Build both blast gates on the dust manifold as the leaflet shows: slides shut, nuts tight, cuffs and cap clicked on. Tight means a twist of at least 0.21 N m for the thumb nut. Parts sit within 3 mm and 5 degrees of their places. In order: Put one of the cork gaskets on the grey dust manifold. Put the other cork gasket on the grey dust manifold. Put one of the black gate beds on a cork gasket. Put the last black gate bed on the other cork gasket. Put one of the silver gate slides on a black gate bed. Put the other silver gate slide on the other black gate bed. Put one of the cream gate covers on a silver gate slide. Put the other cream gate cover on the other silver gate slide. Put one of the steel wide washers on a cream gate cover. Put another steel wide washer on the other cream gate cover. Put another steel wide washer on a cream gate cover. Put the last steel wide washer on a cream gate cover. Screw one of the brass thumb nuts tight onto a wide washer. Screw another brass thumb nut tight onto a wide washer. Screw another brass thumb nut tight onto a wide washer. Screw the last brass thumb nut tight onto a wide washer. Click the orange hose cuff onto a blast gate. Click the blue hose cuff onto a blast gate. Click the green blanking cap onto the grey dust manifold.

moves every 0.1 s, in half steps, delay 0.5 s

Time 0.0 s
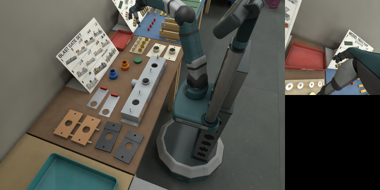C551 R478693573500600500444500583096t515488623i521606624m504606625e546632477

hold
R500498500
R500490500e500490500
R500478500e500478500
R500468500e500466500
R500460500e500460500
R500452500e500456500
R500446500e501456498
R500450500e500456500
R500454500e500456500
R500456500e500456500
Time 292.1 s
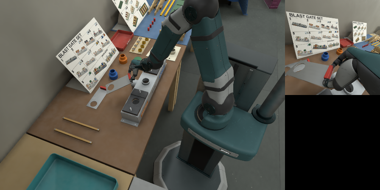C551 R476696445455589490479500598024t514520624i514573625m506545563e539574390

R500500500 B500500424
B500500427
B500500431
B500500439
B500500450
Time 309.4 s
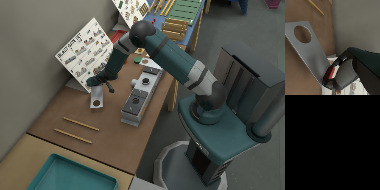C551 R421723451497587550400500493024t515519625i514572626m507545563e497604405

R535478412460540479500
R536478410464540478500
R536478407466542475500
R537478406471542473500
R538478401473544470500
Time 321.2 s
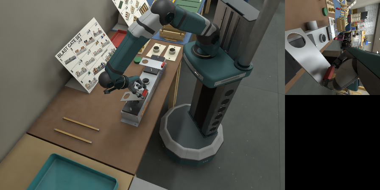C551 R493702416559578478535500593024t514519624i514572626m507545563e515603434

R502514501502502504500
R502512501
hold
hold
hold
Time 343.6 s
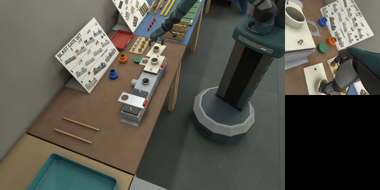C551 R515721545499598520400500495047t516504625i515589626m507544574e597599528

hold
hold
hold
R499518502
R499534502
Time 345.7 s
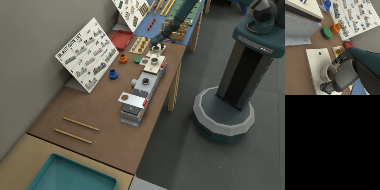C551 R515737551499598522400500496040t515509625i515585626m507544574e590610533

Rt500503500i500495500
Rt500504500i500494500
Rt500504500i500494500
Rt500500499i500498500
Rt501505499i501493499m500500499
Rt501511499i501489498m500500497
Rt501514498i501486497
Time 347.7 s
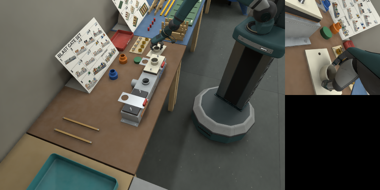C551 R515737551500598519400500500028t515516624i516574625m507544565e590610533

R509500505470546517500
R506500505474538515500
R503502503481526513500
R502502501493508505500
R498500499505494497500
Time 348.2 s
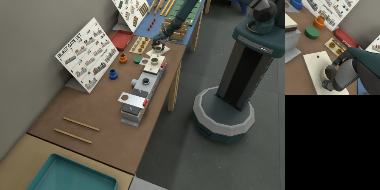C551 R519737550495599489409500542029t514516624i514574625m507545563e592609535

hold
Rt500511499
R500500500501498498500
hold
hold
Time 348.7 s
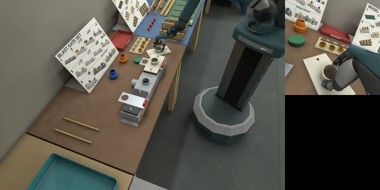C551 R519737550482595477422500562029t515516625i515574625m507545563e592609536

Rt500513498i502488498
Rt499515498i502486498
Rt499515497
hold
hold
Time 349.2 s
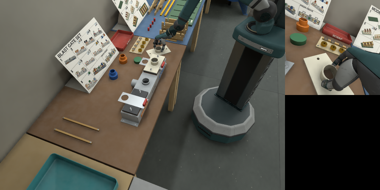C551 R519737550484596478420500559029t516516625i515574625m507545563e592609536

R501480498
R501460498
R498442499
R498434499
R500430497
R502432494t502514498i502485497
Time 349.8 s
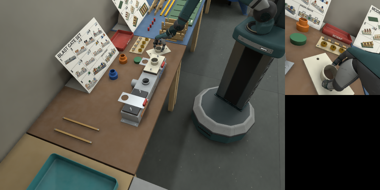C551 R519737550484596478420500559028t514517624i515574626m507545563e592608536

R508436484500498500500
R517442467500494500500
R529450441500490500500
R541460417500486500500
R550472396500482500500
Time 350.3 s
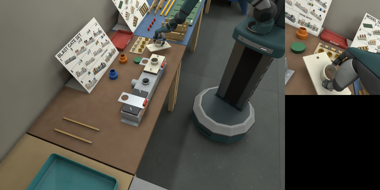C551 R519721550484596478420500559028t514517624i515575626m507545563e600596533

R555484384500478500500
R557488378498476499500
R558490377498474499500
R558490377498472499500
R557490376498472499500
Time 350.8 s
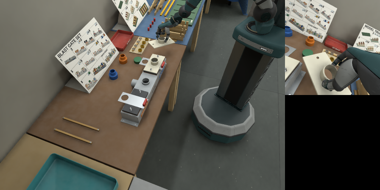C551 R526708536485596477415499552028t515517624i515574626m507545563e611585524

R555490381498472499500
R550490390498474499500
R539492413498478499500
R528494435498484499500
R516498462
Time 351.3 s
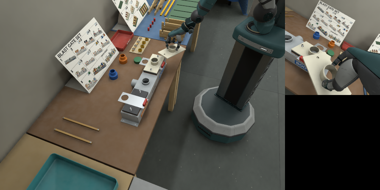C551 R541705506491596475405500532028t515517624i515574626m507545563e619578513

hold
hold
hold
hold
hold
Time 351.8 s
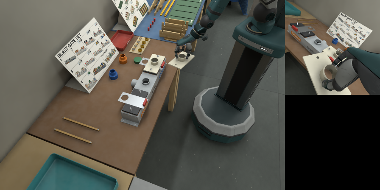C551 R552703484496596473401500514028t515517624i515574626m507545563e625576507

B502500504
B509500517
B518501535
R498500496 B527501552
R499500494502498501500 B532502562
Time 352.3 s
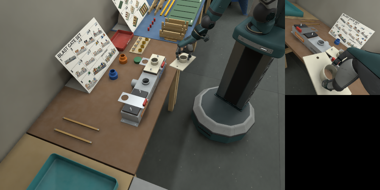C551 R552703483497596473401500513028t515517624i515574626m507545563e624576506

B534502566
R500500500500500500500 B533502563
B528501553
Rt502514498 B521501540
B511500522
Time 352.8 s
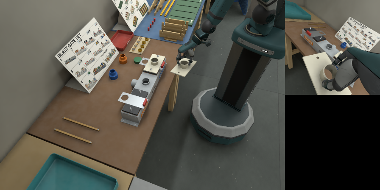C551 R552703463500596472400500502028t515517624i515574626m507545563e621576492

R502496504
hold
R500498503
hold
hold
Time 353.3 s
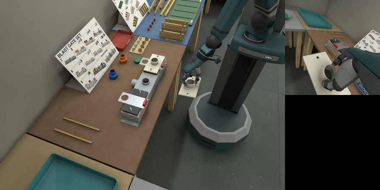C551 R556703430505596473402500482028t515517624i515574626m507545563e618576474

R500500500
hold
hold
hold
R497500500
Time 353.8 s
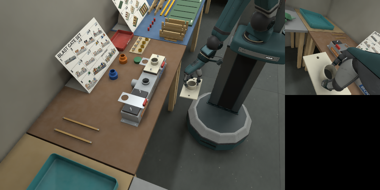C551 R556703430505596473402500482028t515517624i515574626m507545563e618576474

R478500498500500500500
R455502494502502501500
R422504490504502501500
R395504488504504501500
R377504486506504502500
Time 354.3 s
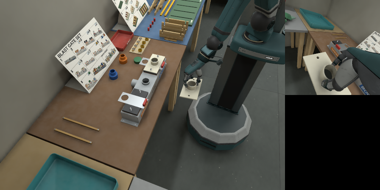C551 R556703430505596473402500482028t515517624i515574626m507545563e618576474

R367506485506502502500
R362506484506502502500
R361506486505500504500
R362506487505500504500
R364506485505500504500
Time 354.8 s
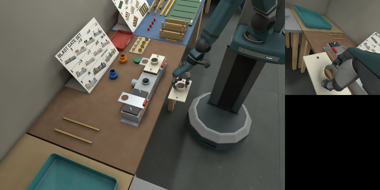C551 R535704427504597476401500484028t515517624i515574626m507545563e607583471

R372508487505498504500
R387510489505498504500
R420514493
R451518496500500503500
R477512499
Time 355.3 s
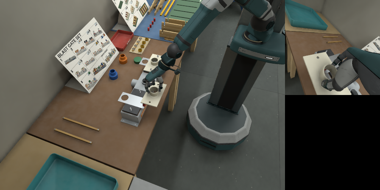C551 R499706423503598482401500485028t516517624i515574626m507545563e589600467

hold
hold
hold
hold
R500504500502498501500
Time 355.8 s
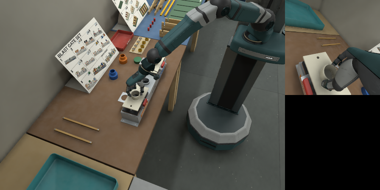C551 R480710421502599484401500484028t516517624i515574626m507545563e579617466

R498508499
R498510499
R500508500
R502506501
hold
hold
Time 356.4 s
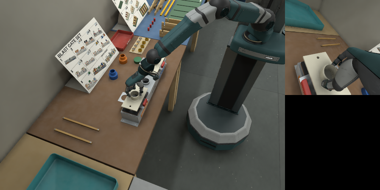C551 R480711421501599485402498483028t516517624i515574626m507545563e579617466

hold
R500502500
R500506500
R500508500
R500508500
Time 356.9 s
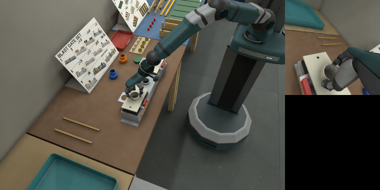C551 R480712421501599485402498483028t516517624i515574626m507545563e579618466

R500514500
R500522500
R500518500
hold
hold
hold
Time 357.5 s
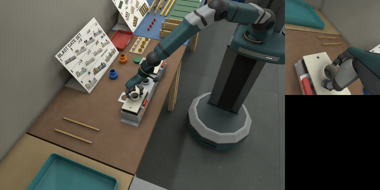C551 R480714421501599485402499483028t516517624i515574626m507545563e578620465

hold
Rt500507499i500493499
Rt500499500i500499500
Rt500498500i500502500
Rt500496500i500504500
Rt500491500i500511500m500499503
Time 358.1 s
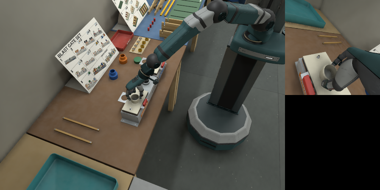C551 R480717421501599485402498483030t515515624i515575626m507545563e578621465

Rt500489500i500513500m500499507
Rt500493500i500509500m500498507
Rt500498500m500500506
Rm500500505
hold
R501498498
hold
R502494510
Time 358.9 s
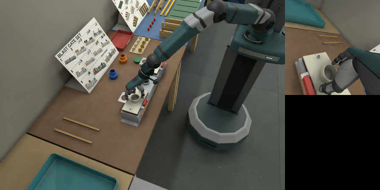C551 R480717421501599485402498483046t515504624i515589626m507543570e578621465

R505488528500504500500
R509484557500508500500
R514488587500512500500
R506494612500516500500
R489498626500520500500
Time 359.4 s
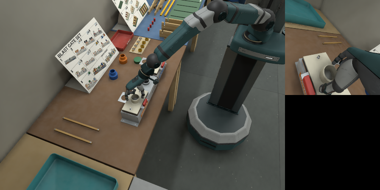C551 R480717421501599485402498483046t515505624i515589626m507543574e578620466

R462500627501522498500
R436502621501520498500
R420502608501518498500
R415500593500516500500
R423500577500512500500
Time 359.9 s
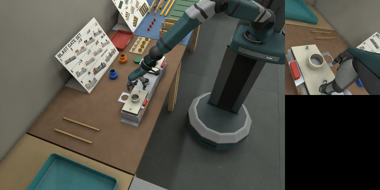C551 R482714442499599485400498493046t515505624i515589626m507543574e579611476

R439500558502508501500
R459500536500506503500
R482498516
hold
hold
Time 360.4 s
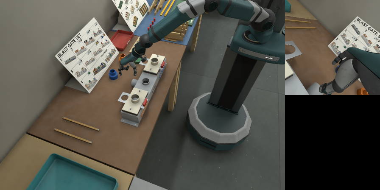C551 R464714469498599485400499510046t515505624i515589626m507543574e572624487

hold
hold
R500500500
Rt500498500i500502500
Rt500493500i500508500
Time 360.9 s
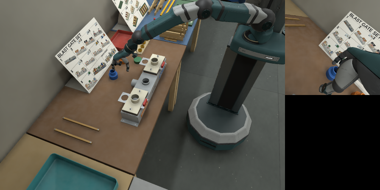C551 R457714476497599485401499513046t515505624i515589626m507543574e570630489

Rt500487500i500513499
Rt500486499i501513498
Rt500490498
hold
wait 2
B499500500
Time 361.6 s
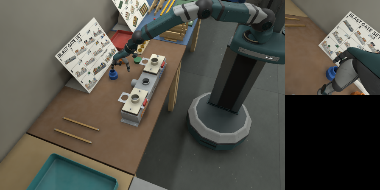C551 R457714476496599485401498513066t515492624i515602625m507543574e570630489

B491500500
B476500500
B460500498
B452500496
B453501496
B461501497
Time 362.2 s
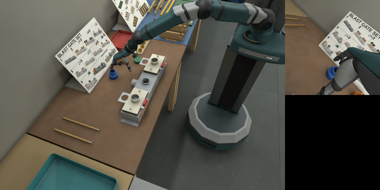C551 R457714476496599485401498513072t515488623i516605624m507543574e570630489

B476500499
hold
hold
hold
hold
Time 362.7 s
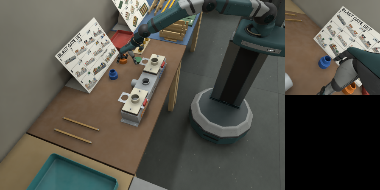C551 R467714495496599485401498513072t515488623i516605624m507543574e581630509

hold
hold
hold
hold
hold
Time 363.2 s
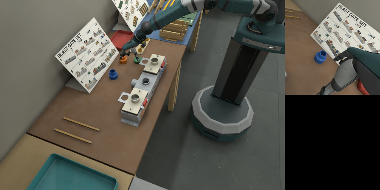C551 R469714498496599485401498514072t515488623i516605624m507543574e582630511

R502504520504498501500t500503501i499498501
R503512544509496502500t500510501i499496501
R504518573514492502500t500509501i500495501
R505524598520490501500t500512500i500490500
R506530617523488501500t500508499i500492499
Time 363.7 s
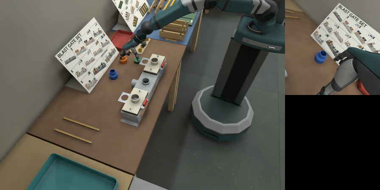C551 R469714498496599485401498513072t515488623i516605624m507543574e582630511

R507532626526488501500t500506499i500493498
R508534631526486501500t500508493i500491487
R508534631526486501500t501511485i501488483
R507534620524488499500t500510484i501490485
R507536604521490499500t501510489i501491493
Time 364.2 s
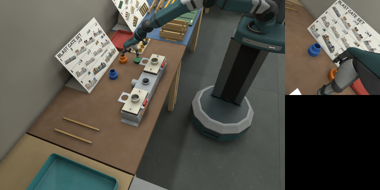C551 R470718516496600497400496507053t515501624i515593627m507543574e582631519

R504534573514492499500t499501498i499501500
R503530544508496499500t500505498i500496499m500500499
R502518520t500501499i500498499m500500501
R502508507t500504498i501495498m500500499
Rt500502500i500499500m500500501
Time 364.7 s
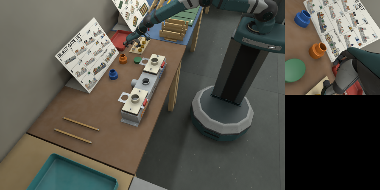C551 R472727549495598518400496494029t516516609i516576608m507543574e581638531

R502500501t500501500i500498500
R502502501i500501501
R500516500t501501500
R500532500i500501500
R500538500
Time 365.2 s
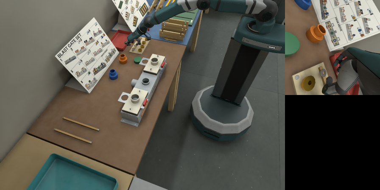C551 R473733557495597524400497491022t516521606i517571607m507543573e581643534

R500534500
R500522500
hold
hold
Rt500505500i500495500
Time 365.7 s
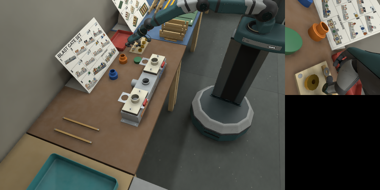C551 R473738557496597524400497492020t517523606i517572607m507543574e581647534

hold
Ri500495500
Ri500495500
Ri500495500
Rt501502500i501495500
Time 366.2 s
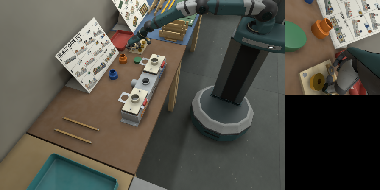C551 R473741557495597524400497492018t517524606i517571607m507543574e581650534

Rt501503500i501495500
Rt500504500i500498500
Rt500500499i500499499
Rt500502498i500497498m500500497
hold
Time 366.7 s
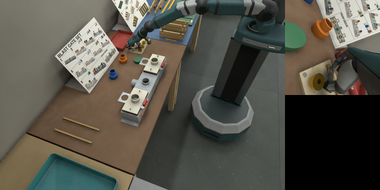C551 R473741557495597524400497492010t517528606i518563608m507543574e581650534

Rt500503499i500496499m500500497
R500498500i501496499m500500497
Rm500500497
R500498500m500500497
hold
Rm500501498
